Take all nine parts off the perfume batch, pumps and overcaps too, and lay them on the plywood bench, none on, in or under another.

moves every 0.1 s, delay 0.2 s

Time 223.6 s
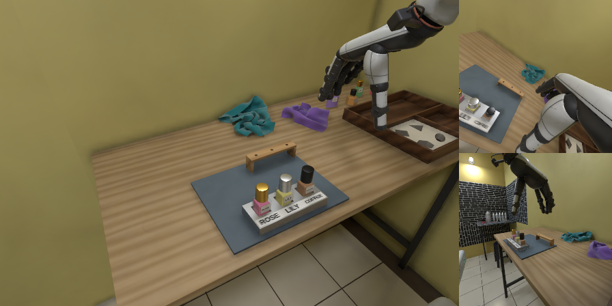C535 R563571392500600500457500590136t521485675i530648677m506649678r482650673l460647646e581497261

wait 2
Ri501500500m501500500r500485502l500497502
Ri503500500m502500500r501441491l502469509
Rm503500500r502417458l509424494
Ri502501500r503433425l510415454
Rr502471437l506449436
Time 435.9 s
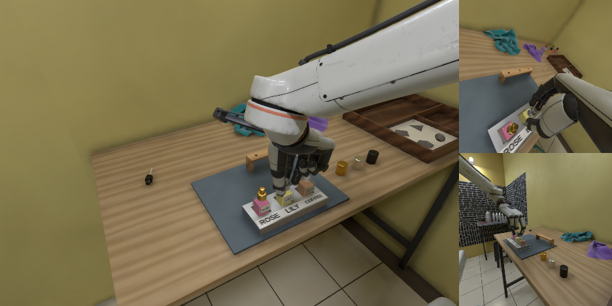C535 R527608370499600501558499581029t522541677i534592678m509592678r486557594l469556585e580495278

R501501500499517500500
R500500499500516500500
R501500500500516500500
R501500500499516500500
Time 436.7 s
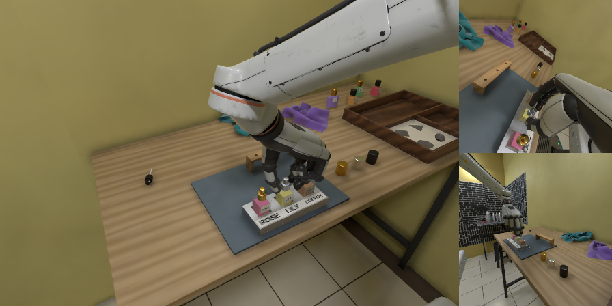C535 R527608370499600501591500542029t522541677i534592678m509592678r486557594l469556585e568497289

R501500500499516500500
R501500500500517500500
R501500500500517500500
R501500501500516500500
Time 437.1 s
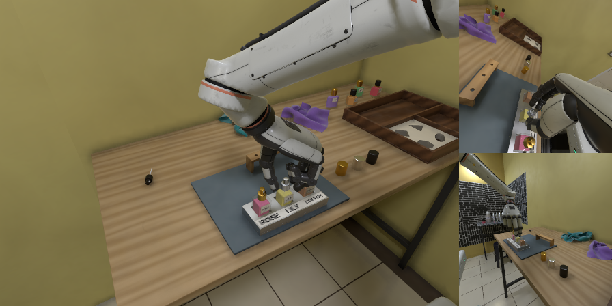C535 R527608370500600501598500518029t522541677i534592678m509592678r486557594l469556585e563499295

R501500501499516500500
R501500500499517500500
R501500500500517500500
R501500500500515500500
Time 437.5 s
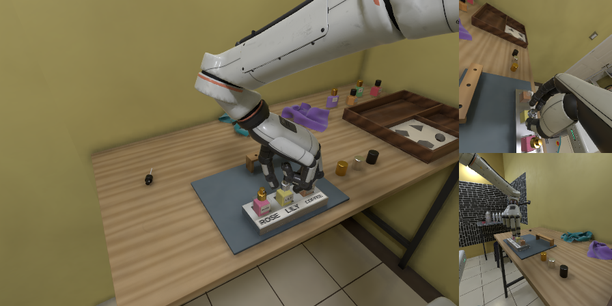C535 R527608371500600501600500492029t522541677i534592678m509592678r486557594l469556585e559501300

R501499500500512501500
R501500499500508501500
R501499500
hold
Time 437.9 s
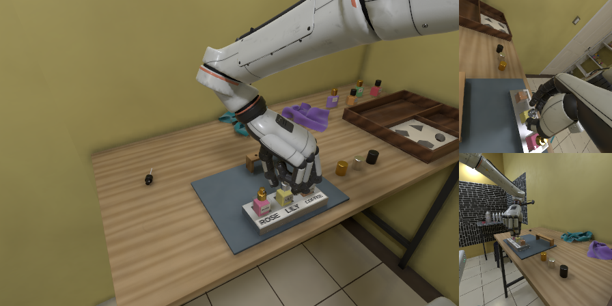C535 R527608371500600501595500470029t522541677i534592678m509592678r486557594l469556585e557503305

hold
hold
Rt499505500i500496500m500495500
Ri500495500
Rt500505500i500495500m500495500
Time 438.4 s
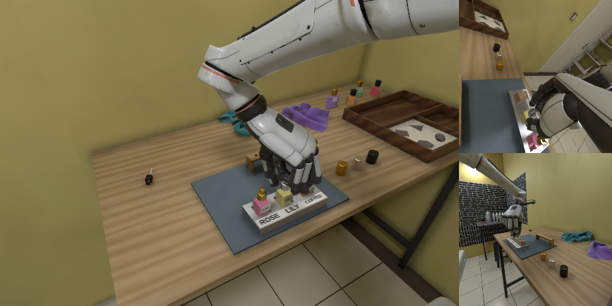C535 R527608371500600501594501467029t522541677i534592678m509591678r486557594l469556585e557503305

Rt500505500i500495500m500495500
Rt500505500i500495500m500495500
Rt500499500i500495500m500494500
Rt500499500i500494500m500499500
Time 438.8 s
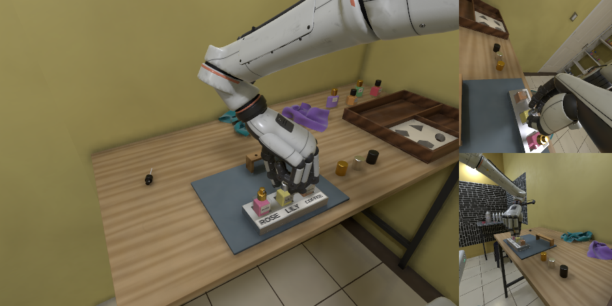C535 R527608371500600501594501467015t521548677i534585678m509584678r486557594l469556585e557503305

Rt501507498i499498499m500498498r500500499l501500499
Rt501515496i499498498m500497497r500500496l501500496
Rt501516496i499497498m500495498
Rt501512497r500500496l501501496
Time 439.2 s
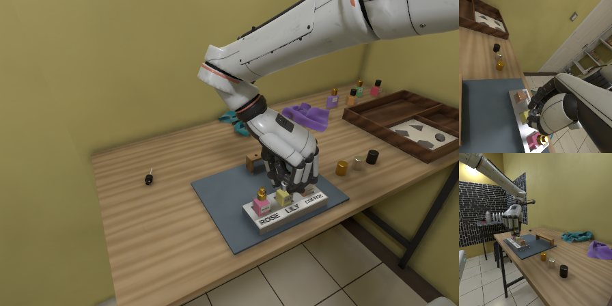C535 R527608371500600501594501467013t521548677i534582678m509582678r486557593l470556584e557503305

Ri499494498m499494498r500500496l501501496
Rr500500496
Rr500501496l500501497
Rt501512496i499494498r500501496l500501497
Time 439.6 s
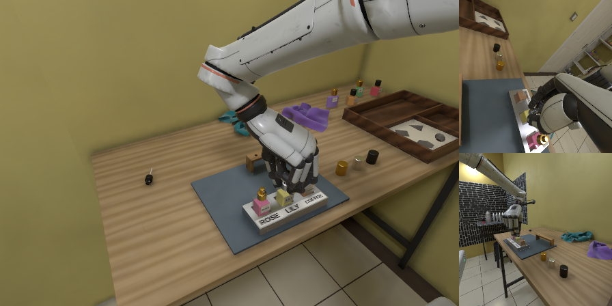C535 R527608371500600501594501467011t522550676i534583678m509582678r486557587l470557579e557503305

R501499499500499500500r500501496l500501497
R501499499500496500500i499493498m500494497r499501496l500501497
R501499499500491500500t501513496l500501497
R502499499500487500500i498493498r499502498
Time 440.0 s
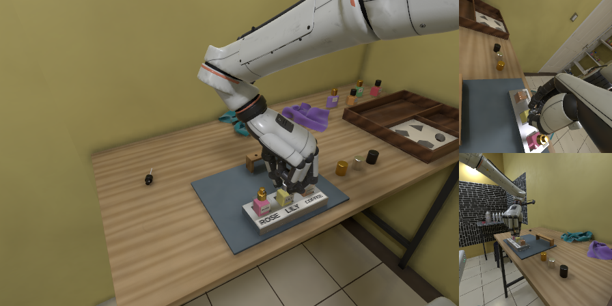C535 R527608371500600501595500468011t522550676i534583678m509582678r486558583l470558575e557503305

R502499499500484500500t501514496m500493497
R501499499500483500500t501515495i498492497r500502499
R501499499500483500500r500502499
R502499499500483500500
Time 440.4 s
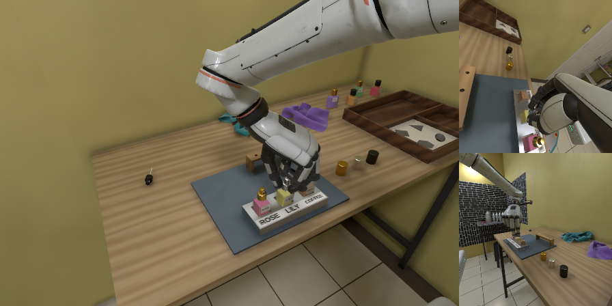C535 R527608371499600500599501489011t522550676i534583678m509582678r486559580l469559573e559502301

R501499499501483500500
R501499499501483500500
R501499498500483499500
R501499499500483499500
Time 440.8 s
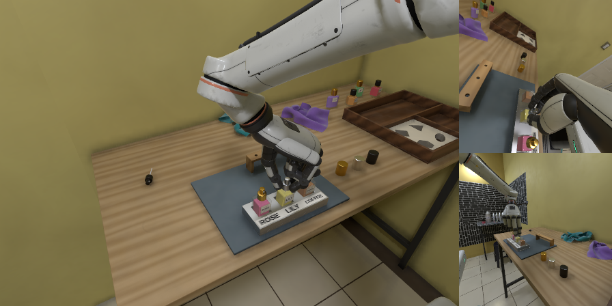C535 R527608371499600501599501514010t522550676i534583678m509582678r486561579l469559572e562500296

R501499500501484500500
R502499500501484501500
R502499499500483500500
R501499499500483500500
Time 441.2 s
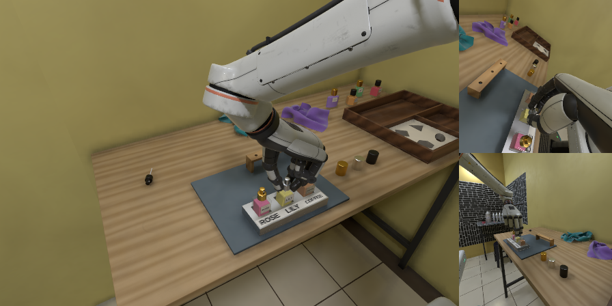C535 R527608370500600501592500539010t522550676i534583678m509582678r486561579l469559572e566498291

R501499499500484500500
R501498499500484500500
R501498499501483500500t500515496
R502499499501483501500
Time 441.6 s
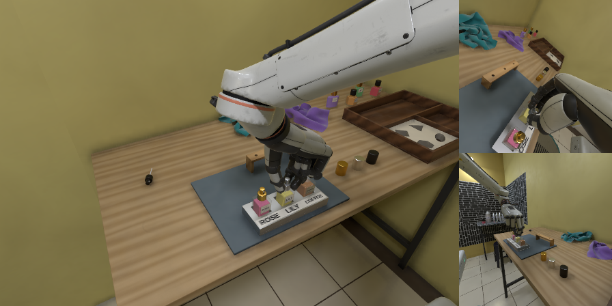C535 R527608370500600500579500561010t522550676i534583678m509582678r486561579l469559572e572496286

R502499499500484501500
R501499500500483500500
R501499500500483500500
R501499499501484500500
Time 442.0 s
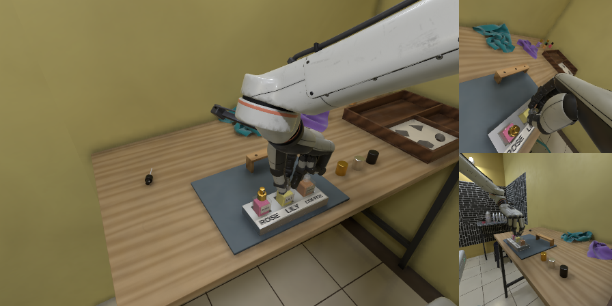C535 R527608370500600500561500579010t522550677i534583678m509582678r486561579l469559572e579495280

R501499499501484501500
R501499500500484501500
R502499500500483500500
R501498500500483500500
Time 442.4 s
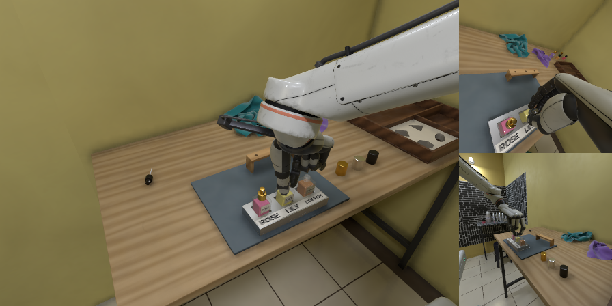C535 R527608370500600500539500592010t521550677i534583678m509582678r486561579l469559572e584495274

R501498499500484501500
R501499500501484501500
R502499500501484500500
R502499500500483500500
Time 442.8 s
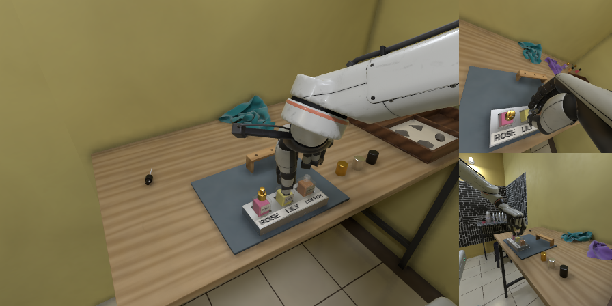C535 R527608370500600500514500599010t521550677i534583678m509582678r486561579l469559572e589496269

R501499500500483501500
R501499500500483501500
R501499500500484501500
R501499500500484501500
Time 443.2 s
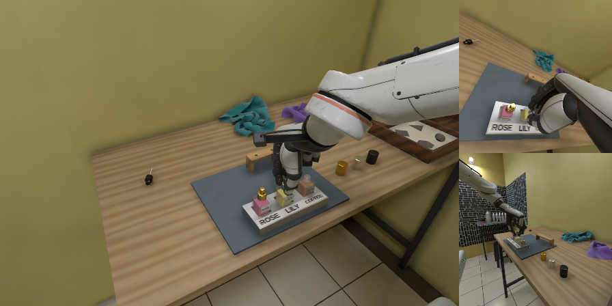C535 R527608370500600500488500599010t521550677i534583678m509582678r486561579l469559572e592497264

R501499500500484500500
R501499500500485500500
R501499501499485501500
R501499501499485501500
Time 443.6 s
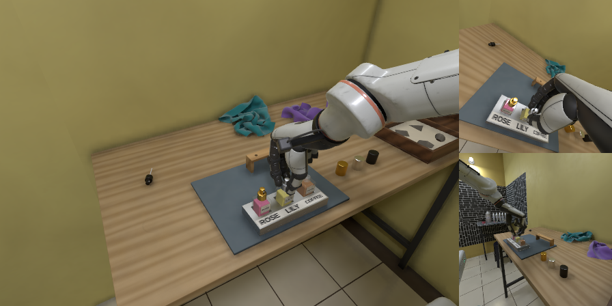C535 R527608370501600500464500593010t521550677i534583678m509582678r486561579l469559572e592498261

R501499500500486501500
R501499500500486501500
R501499500499485500500
R500499500499484500500
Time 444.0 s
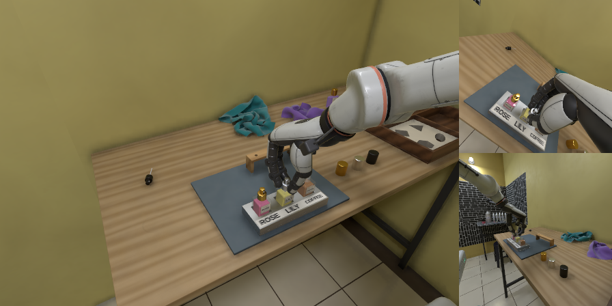C535 R528608370500600501444500583010t521550677i534583678m509582678r486561579l469559572e589497260

R500499500499483501500
R501499501499483501500
R501499501499483501500
R500499500499484501500
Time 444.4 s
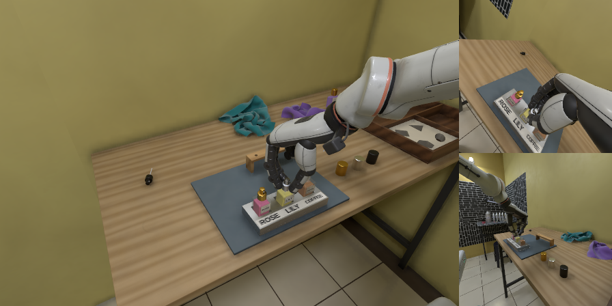C535 R528608370501600500425500566010t521550677i534583678m509582678r486561579l469559572e586497263

R500499500500484501500
R501499500500483500500
R500499500499483500500
R500500501499483500500
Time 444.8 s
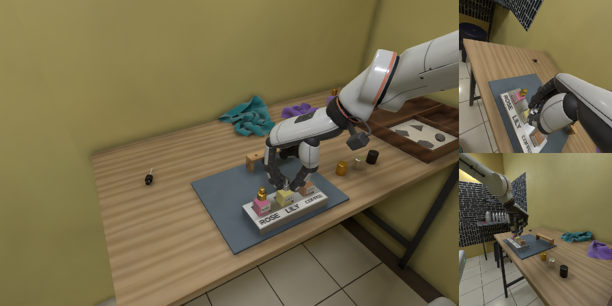C535 R528608370500600501411500545010t521550677i534583678m509582678r486561579l469559572e584496269

R500500501499484500500
R501499500499484500500
R501499499499483500500
R501500500499483500500
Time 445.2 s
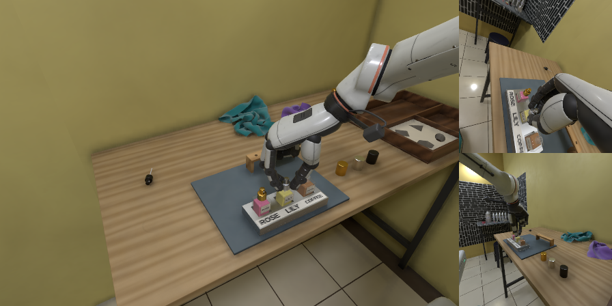C535 R528608370500600501402500521010t521550677i534583678m509582678r486561579l469559572e582495277

R501500500499483500500
R501500500499484500500
R500499500499484500500t500515495i499493498
R500499500499483500500
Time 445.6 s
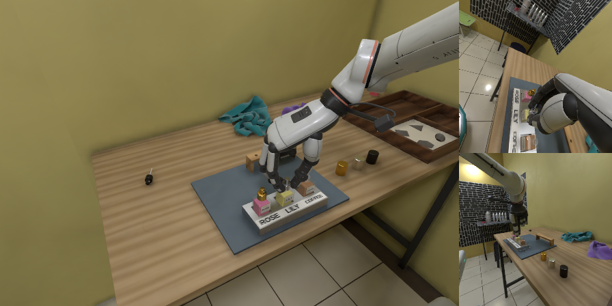C535 R528608370500600501400500495010t521550677i534583678m509582678r486561579l469559572e580496285

R501500500499483500500
R501500500499483499500
R500499499500484499500
R500499499500484500500
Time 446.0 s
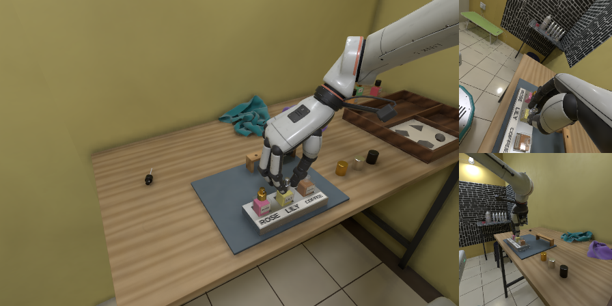C535 R528608370500600500405500470010t521551676i534583678m509582678r486561579l469559572e578497293

R501499499499483500500
R501499500499483499500
R500499500499483499500
R499500500499484500500
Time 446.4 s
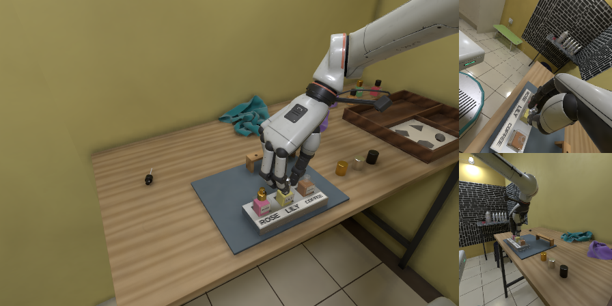C535 R528607370500600501416500446010t521551676i534583678m509582678r486561579l469559572e576498300

R500500500499484500500
R501500500500485499500
R500499500500489499500
R500499499499494499500
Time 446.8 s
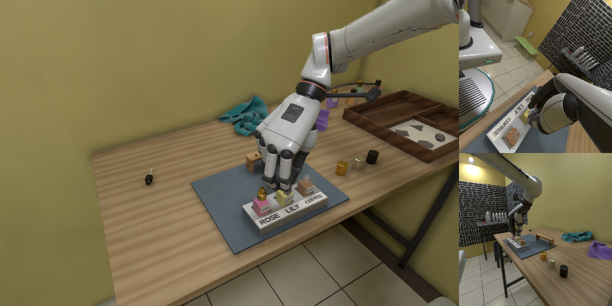C535 R528608370500600501432500427010t521551676i534583678m509582678r486561579l469559572e574501306

hold
hold
R501499499500500500500t500510497i499494498m500495498
Rt500503499i500498499m500499499
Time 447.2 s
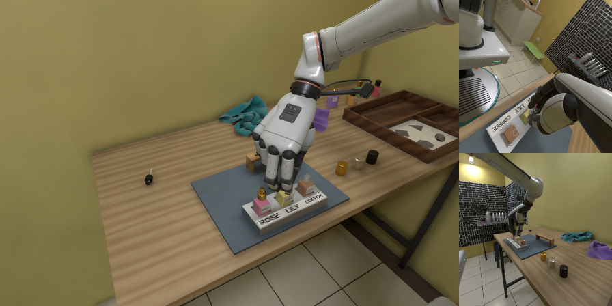C535 R528608370501600500438501422010t521551676i534583678m509582678r486561579l469559572e572502309

Rt500499500i500501500m500501500
Rt500499500i500502500m500501500
Rt500499500i500502500m500502500
Rt500498500i500502500m500502500
Rt500494500i500506500m500507500r500499502l500499502
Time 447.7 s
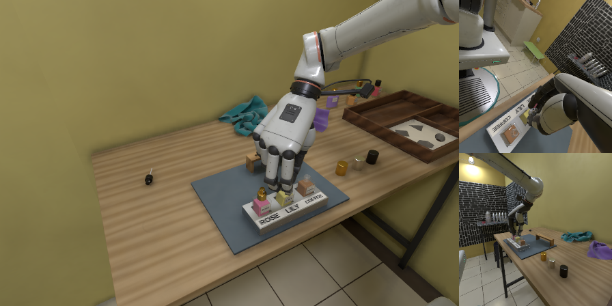C535 R528608370501600500438501422014t521549677i535584678m509583678r486561579l469559572e572502308

Rt500493500i499506500m500507500r500499505l500498505
Rr500498505l500498504
Rt500498500r500498509l501498507
Rl501500505
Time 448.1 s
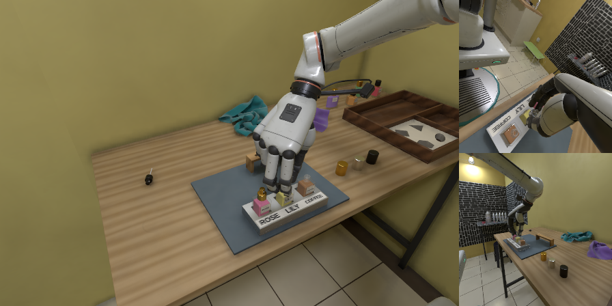C535 R528607370501600500438501422025t521543677i534590678m509590678r486560582l469558575e572502308

Rr500501505l500500504
Rr500500503l500500502
Rl500500502
Rr500499502l501500502
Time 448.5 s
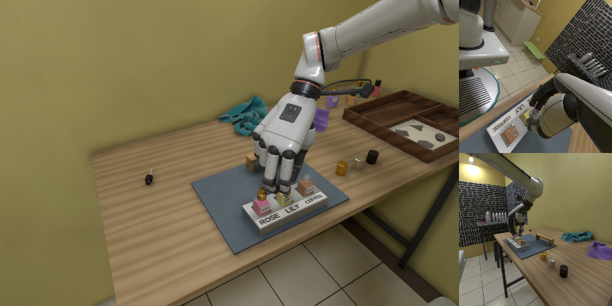C535 R528607370501600500438501422029t521541677i534591678m509592678r486558591l469557581e572502308

Rl501499501
R500500500500504500500l501499501
R500499500500509500500
R501499499500513501500
R501499499501516501500
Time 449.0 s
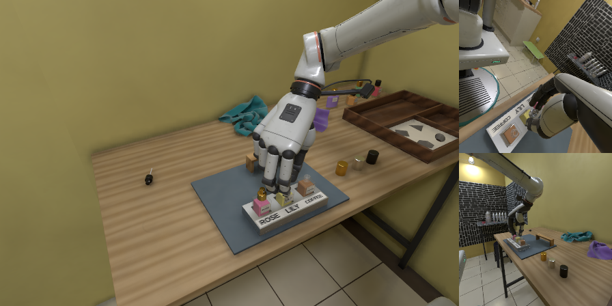C535 R528608370501600500436501423029t521541677i534591678m509592678r486557593l470556584e572502308

R501499499501518500500
R500499499500518500500
R501499500500517501500
R501498500501517501500
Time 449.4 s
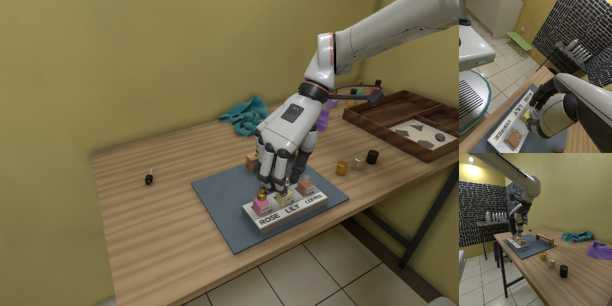C535 R528608370501600500420501440029t521541677i534591678m509592678r486557594l470555584e575500303

R501498499501518501500
R501499499501518501500
R501499499501517500500
R500499499501517500500
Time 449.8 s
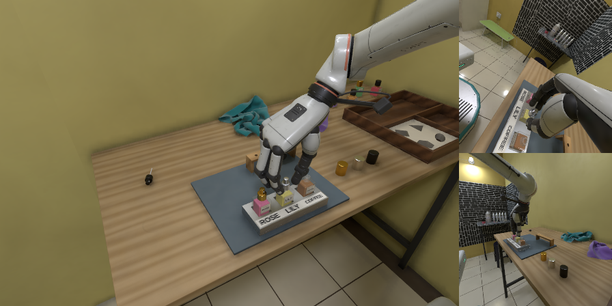C535 R527607370501600499407500463029t521541677i534591678m509592678r486557594l470555584e577498297

R500499498501518500500
R501499498501518501500
R501499499501517501500
R500500499501517500500
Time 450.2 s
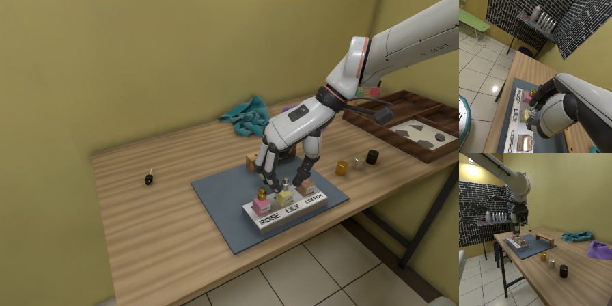C535 R527608370501600499401501490029t521541677i534591678m509592678r486557594l470555584e579496289

R500500499501517500500
R501499499501518500500
R501499499501517500500
R501499499501517500500
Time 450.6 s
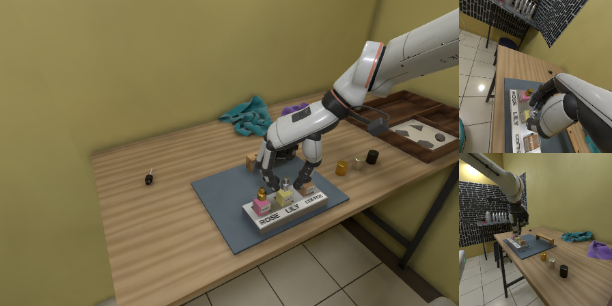C535 R527608370500600499401500517029t521541677i534591678m509592678r486557594l470555584e581495280

R501499500501517500500
R500499500501517500500
R500499499501517500500
R501499499501517500500
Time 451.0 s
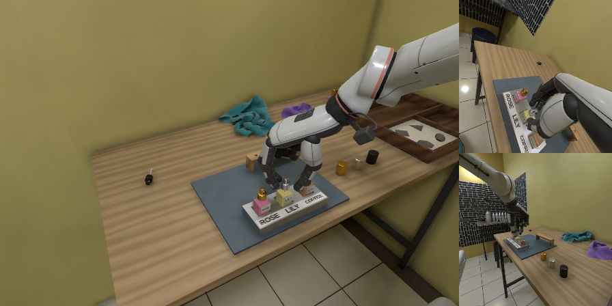C535 R528608370500600499409500542029t521541677i534591678m509592678r486557594l470555584e583496272

R500499499501518500500
R500499499500518500500
R500499499500517499500
R500500499501517499500
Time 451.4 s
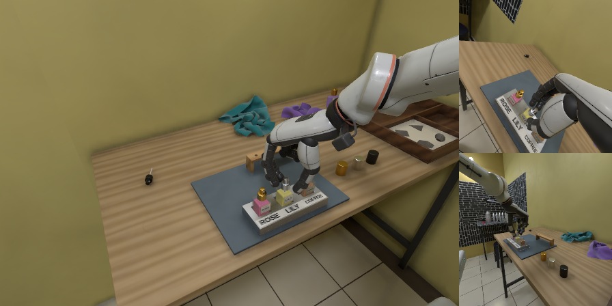C535 R528608370500600499424500565029t521541677i534591678m509592678r486557594l470555584e586496265

R500499500501516500500
R501499500501515500500
R500500500500514499500
R499500500500514499500
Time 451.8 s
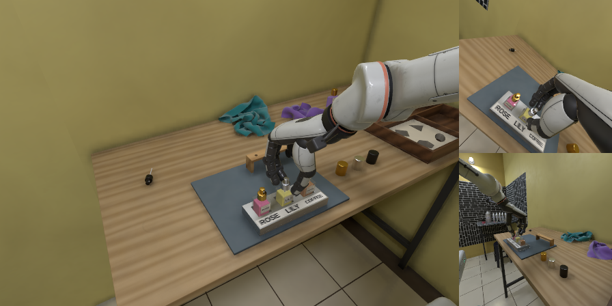C535 R527607370499600499443500583029t521541677i534591678m509592678r486557594l470555584e589497261

R500500500500515500500
R501499500500516500500
R501499500500517499500
R500500500500518499500
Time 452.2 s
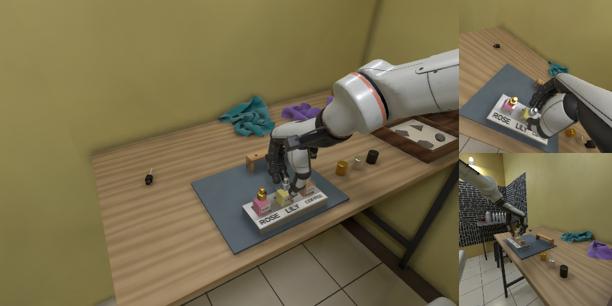C535 R527608370499600500463500593029t521541677i534591678m509592678r486557594l470555584e591498260

R500500500500518500500
R500500500500518500500
R500500500500518499500
R500500500500517499500
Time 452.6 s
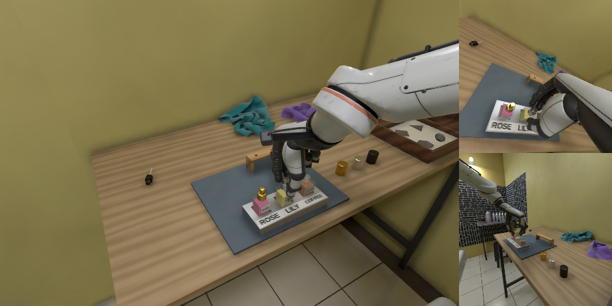C535 R527607370499600500489500599029t521541677i534591678m509592678r486557594l470555584e592497263

R500500501500517499500
R500500500500518499500
R500501500500518499500
R500501500499517500500
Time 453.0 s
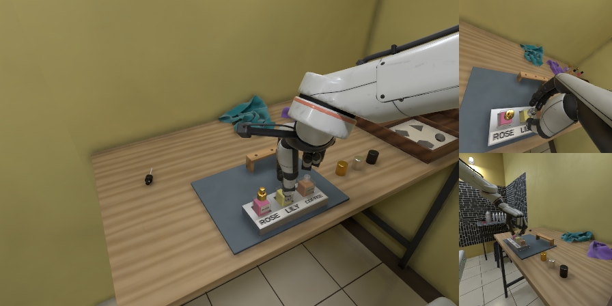C535 R527607370499600501516499599029t521541677i534591678m509592678r486557594l470555584e590496268

R500501500499517500500
R501500500499518500500
R500500500499518499500
R500500500499517499500
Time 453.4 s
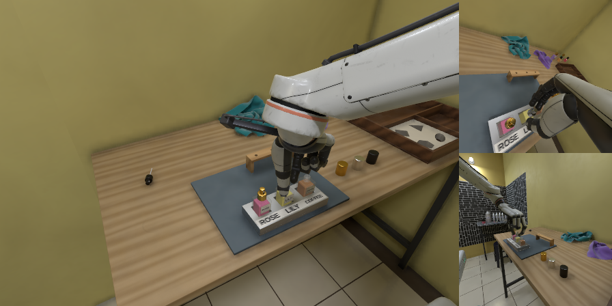C535 R527607370499600501542500591029t521541677i534591678m509592678r486557594l470555584e585496274

R500501499500517500500
R501500499500518500500
R501500500499517500500
R500500501499517500500
